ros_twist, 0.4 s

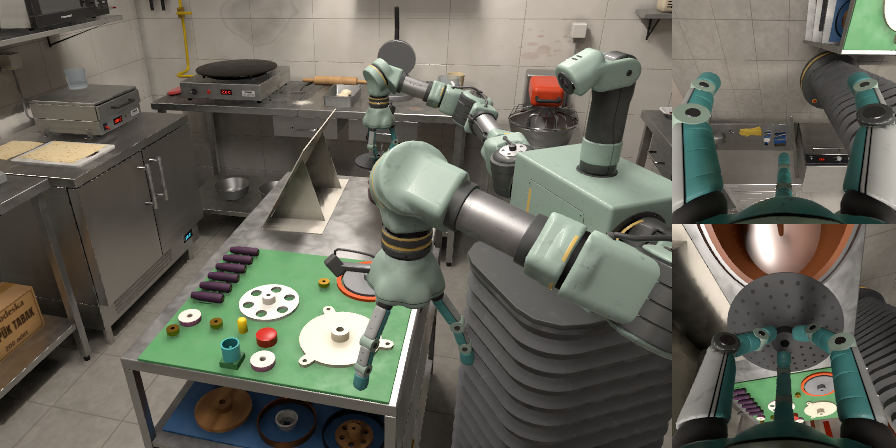R 180 -725 198, 0 1 -100, -25 97 1, 24, tips 0 -18 146, 16 10 146, -20 11 146. L 490 235 303, 0 0 -100, 0 -100 0, 142, tips 0 82 147, 71 -41 147, -71 -41 147. Base. Camera 713 754 779, -23 -86 -46, -96 27 -3

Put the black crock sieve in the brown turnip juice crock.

right_twist: {linear: {x: -0.136, y: -0.157, z: -0.035}, angular: {x: 0.00, y: 0.00, z: 0.00}}
right_gripper: {position: 0.009}
right_thumb: {thumb_x: 0.000, thumb_y: 0.000, thumb_z: 0.000}
right_index: {index_x: 0.000, index_y: 0.000, index_z: 0.000}
right_middle: {middle_x: 0.000, middle_y: 0.000, middle_z: 0.000}
left_twist: {linear: {x: 0.000, y: 0.000, z: 0.000}, angular: {x: 0.00, y: 0.00, z: 0.00}}
left_gripper: {position: 0.142}
left_thumb: {thumb_x: 0.000, thumb_y: 0.000, thumb_z: 0.000}
left_index: {index_x: 0.000, index_y: 0.000, index_z: 0.000}
left_middle: {middle_x: 0.000, middle_y: 0.000, middle_z: 0.000}
cmd_vel: {linear: {x: 0.000, y: 0.000}, angular: {z: 0.000}}
